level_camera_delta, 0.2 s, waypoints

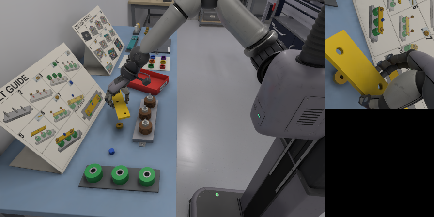R -155 491 613, 1 100 4, -93 3 -36, 38, tips 13 14 105, 20 65 105, 6 65 105, -9 36 47. Base. Camera 1396, 2 64 77, 100 -3 0

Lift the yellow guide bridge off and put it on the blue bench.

R499511507501523500485t503528492i498486498m499486496r500500500
